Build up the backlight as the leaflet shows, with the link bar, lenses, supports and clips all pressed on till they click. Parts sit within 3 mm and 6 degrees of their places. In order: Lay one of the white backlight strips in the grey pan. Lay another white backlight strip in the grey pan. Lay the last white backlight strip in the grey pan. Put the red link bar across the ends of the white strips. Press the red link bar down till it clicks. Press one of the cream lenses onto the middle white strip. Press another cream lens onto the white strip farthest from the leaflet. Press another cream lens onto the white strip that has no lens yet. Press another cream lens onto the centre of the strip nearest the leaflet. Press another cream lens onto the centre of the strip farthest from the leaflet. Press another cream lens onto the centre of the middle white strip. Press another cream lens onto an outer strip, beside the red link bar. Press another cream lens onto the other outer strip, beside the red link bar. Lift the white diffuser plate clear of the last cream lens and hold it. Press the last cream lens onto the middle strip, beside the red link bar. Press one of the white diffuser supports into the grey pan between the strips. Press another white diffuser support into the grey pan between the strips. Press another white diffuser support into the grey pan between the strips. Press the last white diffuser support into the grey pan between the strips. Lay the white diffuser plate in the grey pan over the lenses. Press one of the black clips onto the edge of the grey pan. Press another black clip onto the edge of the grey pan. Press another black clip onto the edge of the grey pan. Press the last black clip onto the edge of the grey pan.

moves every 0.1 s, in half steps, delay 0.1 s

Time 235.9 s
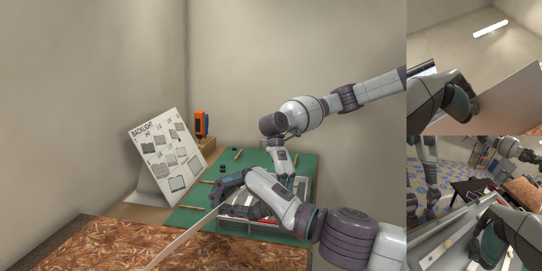C516 R569647559499599512508512401000t524543633i527570636m509555579e652578644 L508590424427550547542587473000t521454652i528438653m505437653e663599357

R500482500
R500490500
R500496500
hold
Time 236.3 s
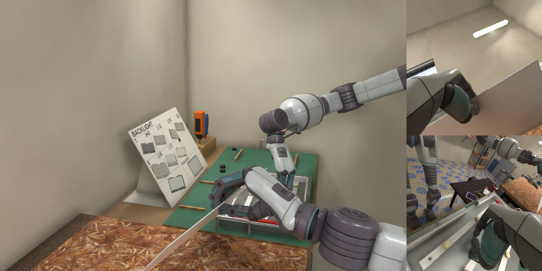C516 R569644559499599512508512401000t524543633i527571636m509555579e652577644 L508589424427550547542587473000t521454652i528438653m505437653e663599357

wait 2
R500498500
R498498497
R488498479
R479504463
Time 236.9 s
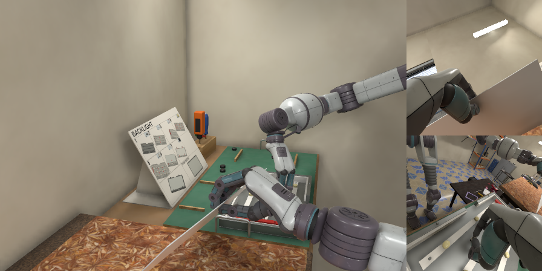C516 R569644559499599512508512401000t524543633i527571636m509555579e652577644 L508589424427550547542587473000t521454652i528438653m505437653e663599357

R484510470
R495514489
R500512500
R501510502
